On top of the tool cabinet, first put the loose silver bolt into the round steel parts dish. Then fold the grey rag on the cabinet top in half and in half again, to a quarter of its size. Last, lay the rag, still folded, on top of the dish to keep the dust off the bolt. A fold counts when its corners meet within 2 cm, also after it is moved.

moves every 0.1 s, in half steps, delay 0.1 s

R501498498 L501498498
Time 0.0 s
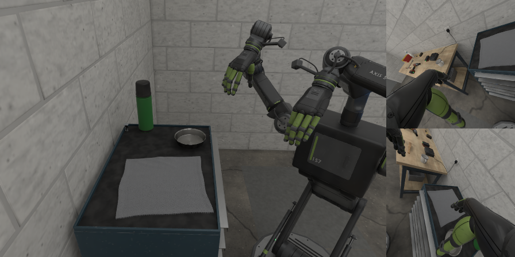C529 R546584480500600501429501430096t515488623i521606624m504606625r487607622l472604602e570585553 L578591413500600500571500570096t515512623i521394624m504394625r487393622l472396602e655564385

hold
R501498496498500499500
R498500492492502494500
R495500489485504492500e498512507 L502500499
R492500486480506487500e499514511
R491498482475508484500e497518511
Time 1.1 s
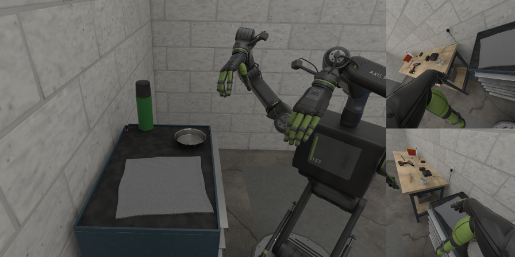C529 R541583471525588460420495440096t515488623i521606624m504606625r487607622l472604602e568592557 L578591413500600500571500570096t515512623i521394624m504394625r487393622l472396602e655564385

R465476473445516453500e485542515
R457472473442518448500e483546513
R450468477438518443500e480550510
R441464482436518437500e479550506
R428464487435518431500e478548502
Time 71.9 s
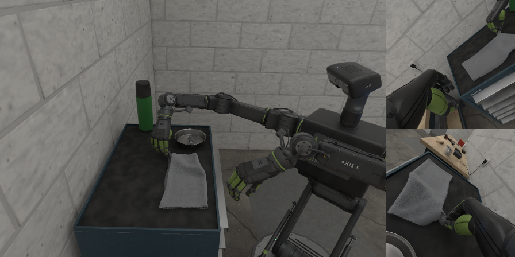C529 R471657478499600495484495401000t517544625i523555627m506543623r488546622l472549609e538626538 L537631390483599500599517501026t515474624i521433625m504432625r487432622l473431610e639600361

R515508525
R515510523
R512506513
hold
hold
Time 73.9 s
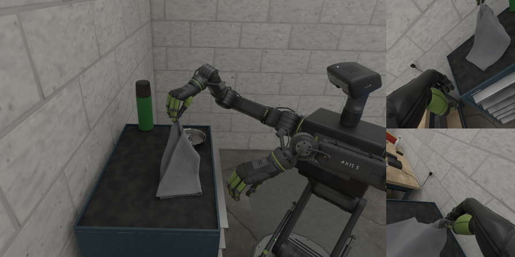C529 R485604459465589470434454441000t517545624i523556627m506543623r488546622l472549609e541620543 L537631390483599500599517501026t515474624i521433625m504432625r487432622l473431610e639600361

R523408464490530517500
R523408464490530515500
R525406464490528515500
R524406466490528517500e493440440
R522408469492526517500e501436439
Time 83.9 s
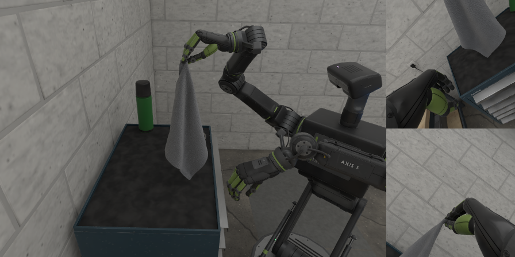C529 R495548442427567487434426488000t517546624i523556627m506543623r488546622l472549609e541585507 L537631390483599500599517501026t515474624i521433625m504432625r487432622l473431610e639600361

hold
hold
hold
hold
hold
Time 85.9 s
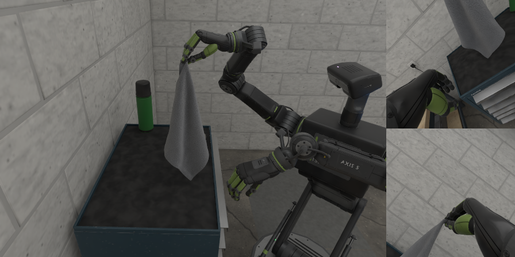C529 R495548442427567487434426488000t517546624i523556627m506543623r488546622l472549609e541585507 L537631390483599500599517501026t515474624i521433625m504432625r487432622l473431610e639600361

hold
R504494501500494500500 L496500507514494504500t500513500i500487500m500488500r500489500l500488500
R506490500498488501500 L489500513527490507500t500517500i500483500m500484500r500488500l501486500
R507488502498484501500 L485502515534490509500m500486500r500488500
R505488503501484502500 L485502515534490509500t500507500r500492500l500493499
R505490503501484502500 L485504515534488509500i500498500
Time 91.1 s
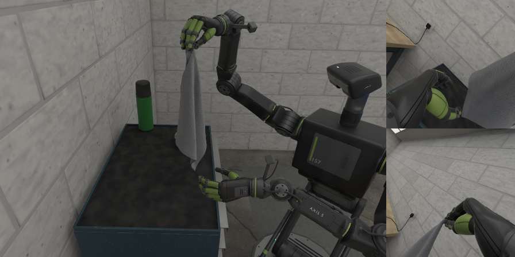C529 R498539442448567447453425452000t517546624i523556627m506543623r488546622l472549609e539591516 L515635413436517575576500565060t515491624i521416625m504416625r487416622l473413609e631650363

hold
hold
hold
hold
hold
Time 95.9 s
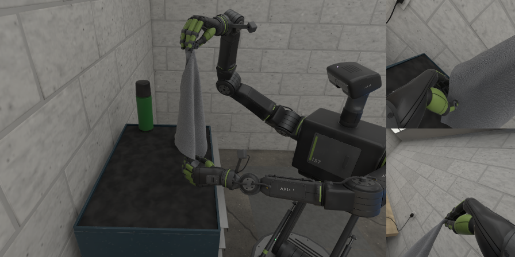C529 R498538442448567447453425452000t517546624i523556627m506543623r488546622l472549609e539591516 L499632430453509588588500548022t515473624i521435625m504437626r487436622l472433609e616621378

Lt500495500i500505500m500506500l500505500
Lt500495500i500505500m500506500r500505500l500505500
Lt500495500i500505500m500506500r500506500l500505500
Lt500495500i500505500m500506499l500505500
Lt500495500i500505500m500506499r500505500l500505500
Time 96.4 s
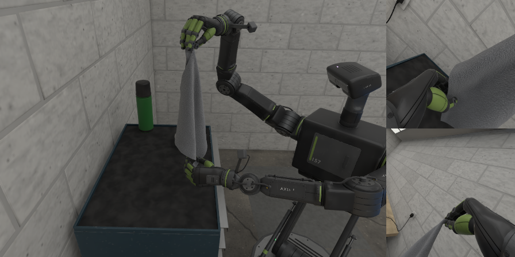C529 R498538442448567447454425452000t517546624i523556627m506543623r488546622l472549609e539591516 L499632430453509588588500548006t515465625i521443626m504447626r487445622l472441609e616621378

Lt500495500i500506500m500505500r500506500l500505500
Lt500493499i500506499r500506500l501505500
Lt500492499i500507498l501505500
Lt501482494i499510496m501506496
Lt503469487i498516493m501510494
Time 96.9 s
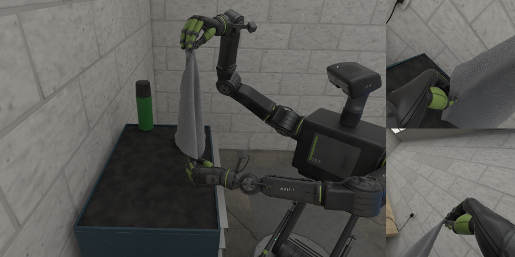C529 R498538442448567447454425452000t517546624i523556627m506543623r488546622l472549609e539591516 L499632430453509588588500548000t515464626i521448626m503450627r487453622l472449609e616621378

Lt505460479i498522490m502513492l500501500
hold
Lt506462480
Lm503511494
Li499524489
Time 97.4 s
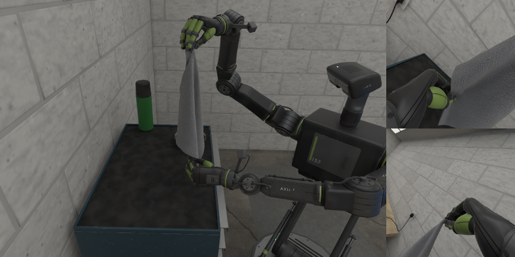C529 R498538442448567447454425452000t517546624i523556627m506543623r488546622l472549609e539591516 L499632430453509588588500548000t515460625i520446627m502452626r487454622l472451609e616621378

hold
hold
hold
hold
hold
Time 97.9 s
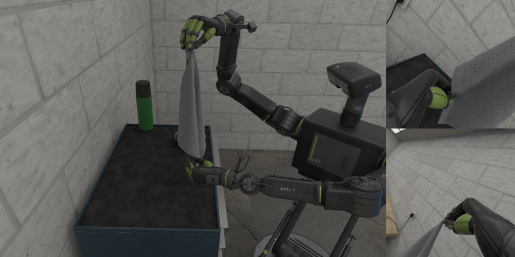C529 R498538442448567447454425452000t517546624i523556627m506543623r488546622l472549609e539591516 L499632430453509588588500548000t517460625i521447627m506451626r487454622l472451609e616621378

hold
hold
R495506533503502497500 L525488499485500498500
R486514566505506495500 L546478499468498499500
R482516582506506492500 L556472499462498498500
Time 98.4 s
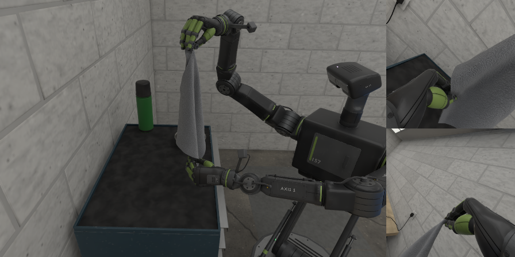C529 R497539444448568448453426452000t517546624i523556627m506543623r488546622l472549609e539591517 L501632430453513587588501548000t517460625i521447627m506451626r487454622l472451609e617620377

R483516580506506492500 L556474501462500496500
R481520578506506492500 L554470499462500496500
R482524576506506492500e506516536 L552470500463498496500
R482526574508506491500e508516535 L551468502463498496500
R483528573508506491500 L549466505463500496500e535406519
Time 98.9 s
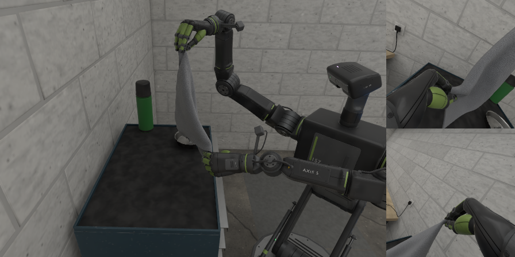C529 R491545466450574454445432451000t517546624i523556627m506543623r488546622l472549609e540596526 L514625429452543576587515547000t517460625i521447627m507451626r487454622l472451609e627606369

R487532570506506492500 L548464507462500496500e536402531
R488536568506508492500 L546460510462498496500e536406540
R488538566508508491500 L545456510462498496500e536414546
R489540563508506491500 L543456513463500496500e534426546
R492542560506506492500 L540454518463500496500e532438547
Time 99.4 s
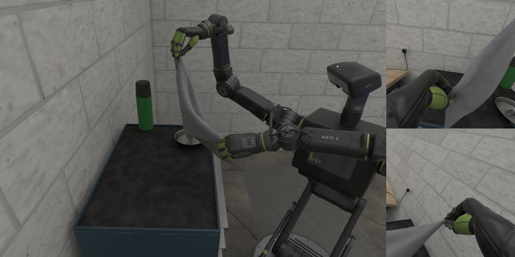C529 R486555485454580462436440451000t517546624i523556627m506543623r488546622l472549609e541601534 L526616430453568556587527541000t517460625i521447627m507451626r487454622l472451609e637582377

R494546558506506492500 L538450518462498498500
R495548555506506492500 L536448523462498498500
R496548553506506492500 L534446526463498496500
R500550550508508491500 L530444527463500496500
R501552548508508491500 L529442529462500496500
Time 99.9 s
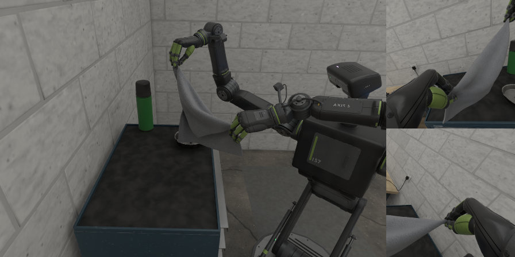C529 R483569501458585469430448452000t517546624i523556627m506543623r488546622l472549609e543610542 L535604435455584529588536531000t517460625i521447627m507451626r487454622l472451609e645568388

R504554543506506492500 L526444534462498496500e493486541
R505554540506506492500 L523444535464498498500e481496537
R505548534506506492500 L518448532468498499500e485496542
R506540527505504495500 L516456527472500498500e495490549
R504522515503502497500 L512474513483500499500
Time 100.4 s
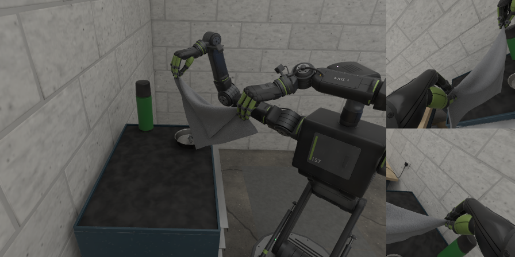C529 R483584513462590477423456454000t517546624i523556627m506543623r488546622l472549609e546619549 L541590443458591499589542519000t517460625i521447627m507451626r487454622l472451609e644564399

hold
hold
L501500496
hold
hold
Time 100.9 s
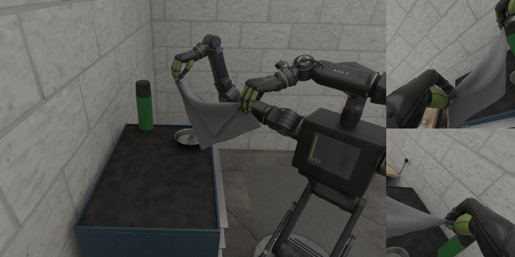C529 R484587515463591479422458454000t517546624i523556627m506543623r488546622l472549609e547621550 L543587445458590492589543516000t517460625i521447627m507451626r487454622l472451609e644563403

L500498500
L499500498
R501496498
hold
hold
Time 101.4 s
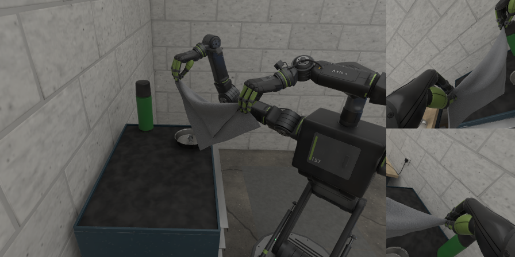C529 R483587515464591478422458454000t517546624i523556627m506543623r488546622l472549609e547621550 L542587445458591492589542516000t517460625i521447627m507451626r487454622l472451609e644563403

hold
hold
hold
hold
R512528507 L514528506e491508490
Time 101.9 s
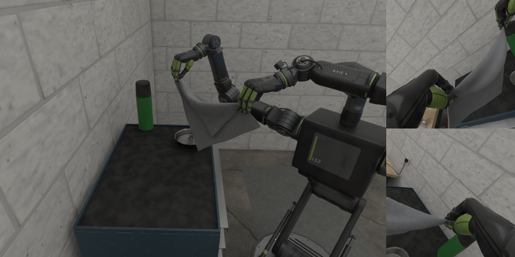C529 R483587515463591478422458454000t517546624i523556627m506543623r488546622l472549609e547621550 L542587445458591492589543516000t517460625i521447627m507451626r487454622l472451609e644563403

R521558515 L522556512e489510484
R513568511 L515566508502500499500
R499560496 L499558496
R474544474 L473544472e467528478
R452528455 L452530455e457540473
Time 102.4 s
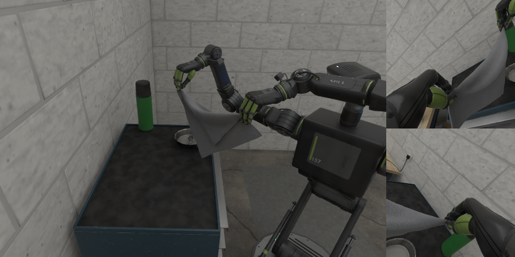C529 R485600517463591478422458454000t517546624i523556627m506543623r488546622l472549609e553631557 L544600446458591493589542517000t517460625i521447627m507451626r487454622l472451609e642565399

R442528448 L444530449e455544473
R445536451501502498500 L447536453500502500500e454550471
R451542460501504498500 L451544460e456556471
R456548463 L456550463501502502500e456560471
R459550464502502499500 L459552464501502502500e459562474
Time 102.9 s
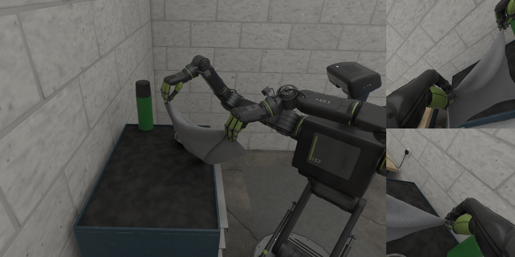C529 R471610505465591480421459454000t517546624i523556627m506543623r488546622l472549609e551630555 L530610435459591493589542516000t517460625i521447627m507451626r487454622l473451609e631577390

R458550462501502498500 L459550464500502500500e462564477
R458552462501504498500 L459552464500502500500e466560483
R458552462501504498500 L458550462501504502500e468562484
R459550464 L460550463e471562487
R459550464501502498500 L460552463e473560493
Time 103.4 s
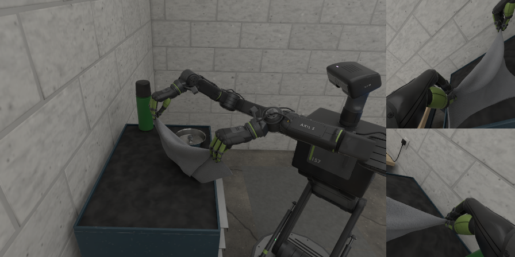C529 R459625495467593482419462456000t517546624i523556627m506543623r488546622l472549609e548628552 L518624425459591494590542514000t517460625i521447627m507451626r487454622l473451609e622594383

R460552463503504497500 L459552466498504501500e477550500
R461554465503504497500 L459552466e479558500
R461552465501502496500 L461550465501504502500e477564500
R459552466501502496500 L461552465501504502500
R461552465503504497500 L461552465501504502500
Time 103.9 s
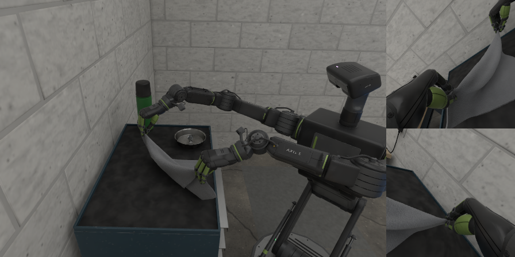C529 R447640485470594484417466457000t517546624i523556627m506543623r488546622l472549609e542625545 L506639415458591495590542511000t517460625i521446627m507451626r487454622l473451609e616610382

R463550467503504497500 L463550467
R466546470503502497500 L468544469500502500500
R471540473501502498500 L472538475
R477532477501504498500 L476532480
R482526482501504496500 L481528485
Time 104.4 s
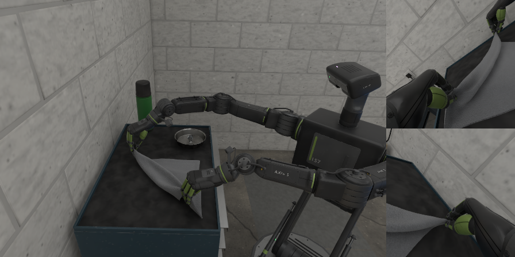C529 R437654477474596487414470458000t517546624i523556627m506543623r488546622l472549609e535624533 L496653406459591496591542509000t517460625i521446627m507451626r487454622l473451609e612621386

R490514488501502498500e490494474 L493514490
L501502496
hold
hold
hold
